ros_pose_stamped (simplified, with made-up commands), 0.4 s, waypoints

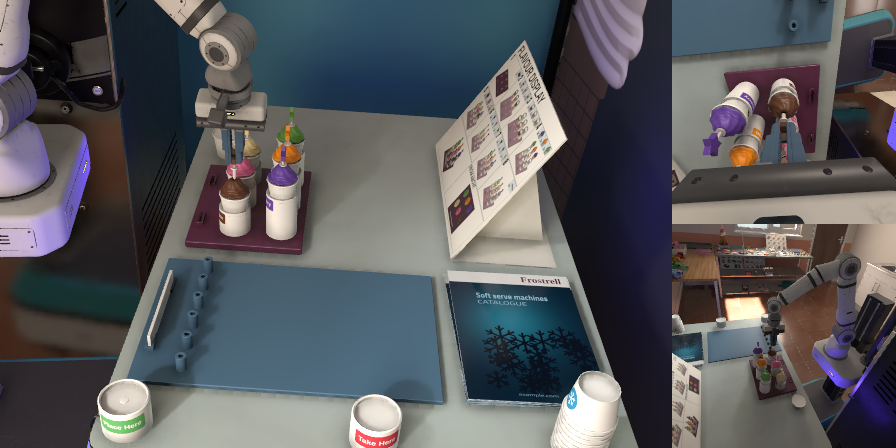R 475 -103 171, 2 17 -98, -99 14 0, 7. Camera 495 -1275 853, 11 81 -57, 99 -10 6
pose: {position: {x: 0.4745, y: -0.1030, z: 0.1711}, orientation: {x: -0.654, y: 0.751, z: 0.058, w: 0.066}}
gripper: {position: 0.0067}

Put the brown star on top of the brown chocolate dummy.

pose: {position: {x: 0.4746, y: -0.1030, z: 0.1599}, orientation: {x: -0.652, y: 0.753, z: 0.058, w: 0.067}}
gripper: {position: 0.0000}
